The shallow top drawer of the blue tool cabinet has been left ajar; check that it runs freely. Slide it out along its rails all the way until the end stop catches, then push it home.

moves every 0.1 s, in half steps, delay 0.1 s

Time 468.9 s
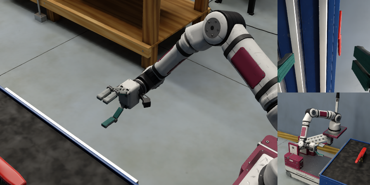C540 R476705471434500425500400500100e563637487

hold
hold
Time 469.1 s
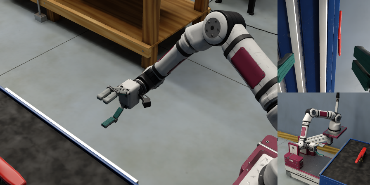C540 R476705471434500425500400500100e563637487

done
